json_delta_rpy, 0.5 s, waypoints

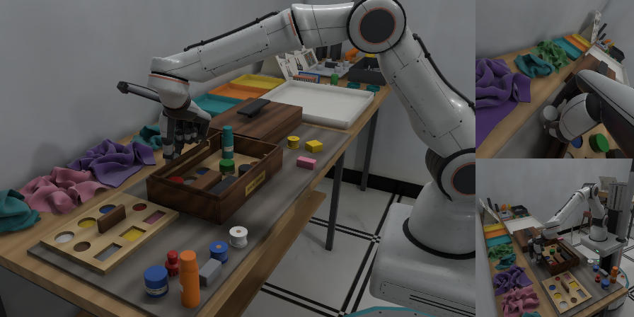R 731 65 52, 15 3 -99, 19 -98 0, 18, tips 22 38 176, 22 94 178, 10 62 98, -14 57 87, -29 57 78. Camera 150 904 536, 38 -81 -44, -90 -43 1

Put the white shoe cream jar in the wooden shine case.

{"arm": {"position": {"x": -0.9, "y": 1.4, "z": 50.1}, "grip": 0.03, "thumb": {"thumb_x": 0.7, "thumb_y": 9.1, "thumb_z": -1.7}, "index": {"index_x": 1.0, "index_y": -8.6, "index_z": -2.0}, "middle": {"middle_x": 0.1, "middle_y": 0.1, "middle_z": -7.0}, "ring": {"ring_x": -0.9, "ring_y": 1.7, "ring_z": -6.9}, "little": {"little_x": -0.2, "little_y": 1.5, "little_z": -4.4}}}
